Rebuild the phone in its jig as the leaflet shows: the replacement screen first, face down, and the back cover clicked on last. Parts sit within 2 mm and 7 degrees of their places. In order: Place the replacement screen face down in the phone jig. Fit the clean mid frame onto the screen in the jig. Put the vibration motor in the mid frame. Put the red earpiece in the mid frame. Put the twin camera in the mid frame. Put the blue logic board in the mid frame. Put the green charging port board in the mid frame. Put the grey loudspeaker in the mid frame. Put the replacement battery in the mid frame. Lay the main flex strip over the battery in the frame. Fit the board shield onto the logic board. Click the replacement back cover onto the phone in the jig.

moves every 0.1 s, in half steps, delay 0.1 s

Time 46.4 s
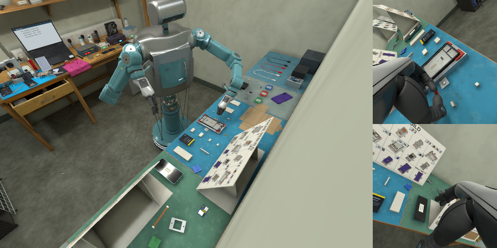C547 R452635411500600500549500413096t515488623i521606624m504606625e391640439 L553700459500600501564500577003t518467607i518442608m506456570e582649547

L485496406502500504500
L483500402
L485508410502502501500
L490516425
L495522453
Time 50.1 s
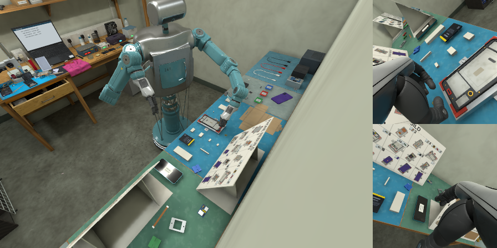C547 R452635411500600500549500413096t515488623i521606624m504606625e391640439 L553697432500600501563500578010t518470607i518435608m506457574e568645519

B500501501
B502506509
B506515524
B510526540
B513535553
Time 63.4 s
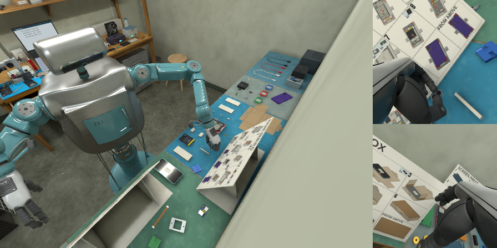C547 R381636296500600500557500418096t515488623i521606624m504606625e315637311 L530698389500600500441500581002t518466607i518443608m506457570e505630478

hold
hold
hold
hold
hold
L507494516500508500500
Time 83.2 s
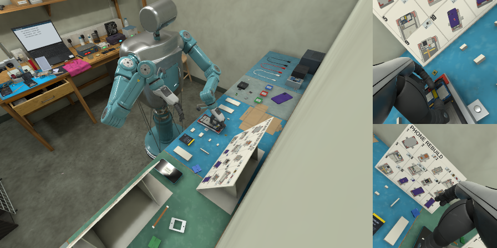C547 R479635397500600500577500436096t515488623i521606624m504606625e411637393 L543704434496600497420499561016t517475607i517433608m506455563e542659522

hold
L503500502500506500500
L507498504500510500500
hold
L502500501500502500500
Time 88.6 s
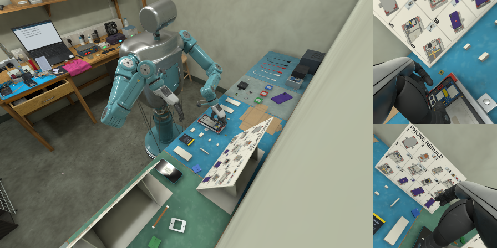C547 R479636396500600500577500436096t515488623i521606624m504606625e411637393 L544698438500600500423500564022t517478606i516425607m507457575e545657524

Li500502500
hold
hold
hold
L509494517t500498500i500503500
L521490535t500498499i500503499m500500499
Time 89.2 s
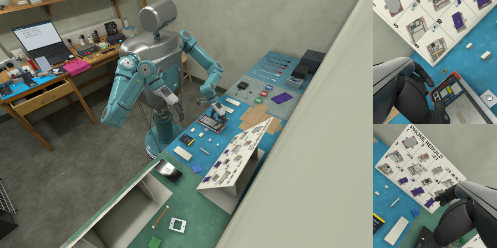C547 R479635396500600500577500436096t515488623i521606624m504606625e411637393 L544697439500600500423500564019t517477606i517429608m507457575e547656526

L534492561499496502500t501491497i502509496m500500497
L541494581501492503500t501500500i500501500m499500500
L546496592502490501500t501494498i501506498m500500499e532496585
L549496595500490500500t500503501i499496502m500500502e530490591
L549498595500490500500m500500501e524488595
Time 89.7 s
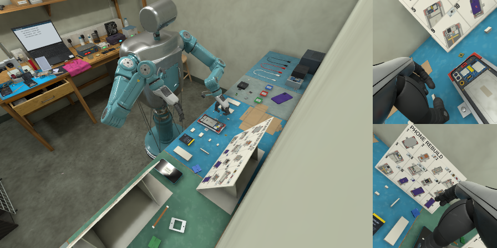C547 R479635396500600500577500436096t515488623i521606624m504606625e411637393 L553695457499600500420499561011t518472605i518435606m506457573e553656542

L552500595502490501500i499496502e517484595
L552500595502490501500t500501501e510478594
L550500594502490501500
L550502594502490501500
L550504594502492501500
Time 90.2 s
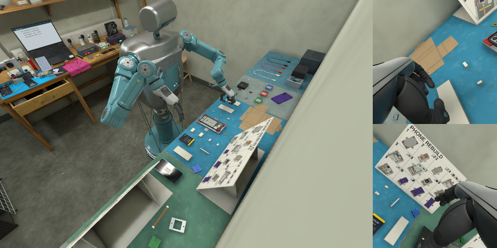C547 R479635396500600500577500436096t515488623i521606624m504606625e411637393 L567694483499600500415499553015t517474606i517432608m506457574e557652568

L550502594500492500500
L550500594500490500500
L553502596500490500500
L555504597500490500500
L554506598502490501500
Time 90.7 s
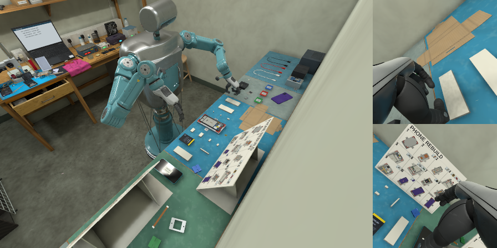C547 R479636396500600500577500436096t515488623i521606624m504606625e411637393 L580695508499600500411499546015t517474606i517432608m506457574e554641593

L554510594502490501500
L550524577500492500500
L541538556500494500500
L523546525500496500500
L508542498
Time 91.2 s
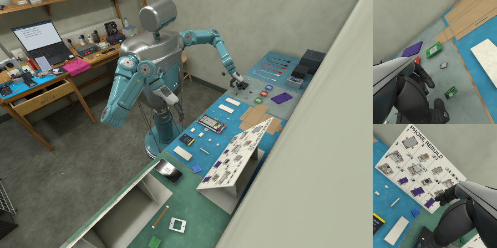C547 R479635397500600500577500436096t515488623i521606624m504606625e411637393 L593700530498600500408498539015t517474606i517432608m506457574e549629606

L501526491
hold
hold
L500500500
L501502498
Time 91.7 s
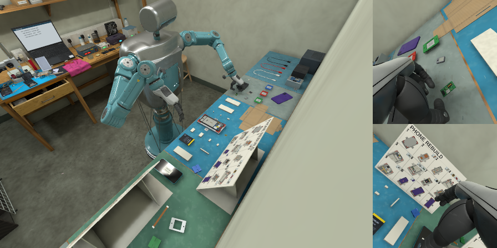C547 R479635397500600500577500436096t515488623i521606624m504606625e411637393 L594706530498600500407498538015t517474606i517432608m506457574e549632604

L502506489e506506490
L502510480e509512484
L501516478
L498520480
L500518488
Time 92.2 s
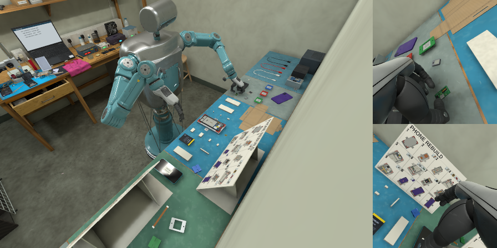C547 R479636396500600500577500436096t515488623i521606624m504606625e411637393 L595709526498600500407498538015t517474606i517432608m506457574e551635602

L500514496
hold
hold
Lt500497500i500503500
Lt500495500i500505500
hold
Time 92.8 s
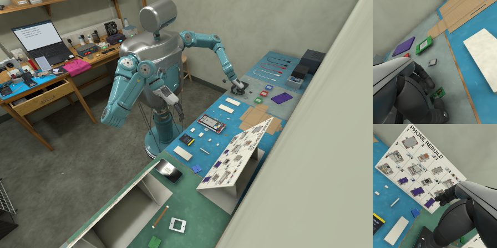C547 R479635396500600500577500436096t515488623i521606624m504606625e411637393 L595711525498600500407498538013t517473606i517433608m506457574e551637600

Li500505500
Li500505500
Lt500499500i500505500
Lt500498500i500505500
Lt500497500i500505500
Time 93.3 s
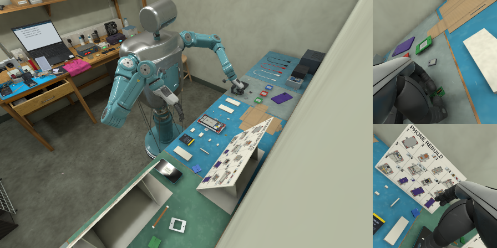C547 R479636396500600500577500436096t515488623i521606624m504606625e411637393 L595711525498600500407498538005t517468607i518440608m506457574e551637600

Lt500500499i500501499
Lt501498498i501502498m500500499
Lt501497498i501503498m500500497
Lt501496498
Li500504499m500500497
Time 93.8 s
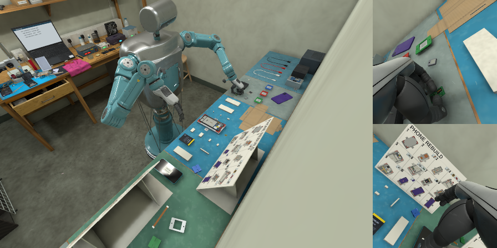C547 R479636396500600500577500436096t515488623i521606624m504606625e411637393 L595711525498600500407498538003t518467606i519442607m506457572e551637600

Lt500496498m500500497
Lt500495498i501505498m500500497
Li501506498m500500497
L500494500
L500486500t500495497m500500497
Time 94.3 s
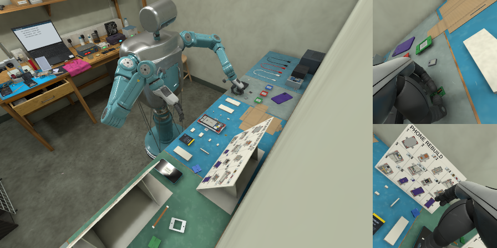C547 R479635396500600500577500436096t515488623i521606624m504606625e411637393 L595711525498600500407498538003t518467607i519442608m506457568e551637600

L500474500
L500464500m500500497
L501462498
L499464497
L500478500m500499499
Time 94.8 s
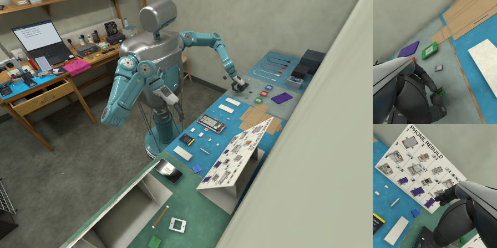C547 R479635396500600500577500436096t515488623i521606624m504606625e411637393 L594703525498600500407498538003t518467607i518442608m506457564e551634601

hold
L500500500
hold
L497498498
L486494488
L474492473500502500500
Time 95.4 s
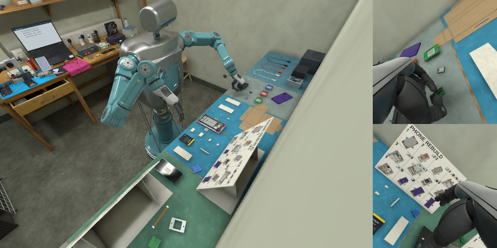C547 R479635396500600500577500436096t515488623i521606624m504606625e411637393 L594701525498600500407498538003t518467607i518442608m506456563e551633602

L454494452500506500500
L437496438500508500500t500494497i501507497m500499499
L427496430500508500500
L425498426500508500500e514544444
L423500425500510500500e514542436
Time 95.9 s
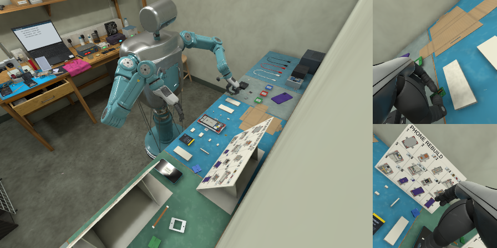C547 R479635396500600500577500436096t515488623i521606624m504606625e411637393 L579699510499600500410499543003t518467607i518443608m506455562e553640595

L421500424500510500500
L420500426500510500500
L420500426502510501500
L421500424502510501500
L422498423500510500500
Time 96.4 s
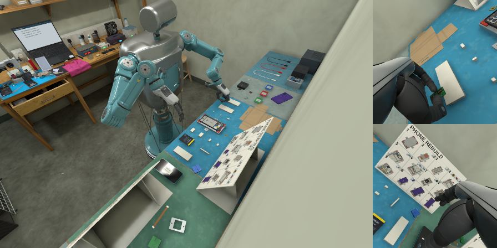C547 R479635396500600500577500436096t515488623i521606624m504606625e411637393 L558699489498600501414498551003t518467607i518443609m506455562e555653576

L422500423500510500500e485534406
L422500423500510500500e482526404
L424502424500510500500e475524407
L425504426500508500500e469522410
L429510431498508499500e465518420
